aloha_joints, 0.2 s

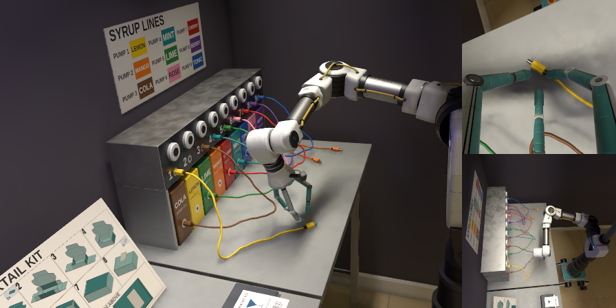R joints 103 18 -104 104 111 -94 40, 459 -37 932, -27 -26 -93, 67 64 -38, 29, tips 0 -21 200, 18 11 200, -18 11 199. Torso joints 346. Base. Camera 128 1101 1681, 40 -82 -41, -91 -39 -10
[1.791, 0.315, -1.815, 1.819, 1.938, -1.648, 0.696, 0.16, 0.000, -0.021, 0.200, 0.018, 0.011, 0.200, -0.018, 0.011, 0.199, 0.346, 0.000, 0.000, 0.000]

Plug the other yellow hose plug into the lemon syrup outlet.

[1.754, 0.315, -1.841, 1.855, 1.892, -1.616, 0.708, 0.17, 0.000, -0.020, 0.199, 0.018, 0.011, 0.200, -0.018, 0.010, 0.200, 0.346, 0.000, 0.000, 0.000]
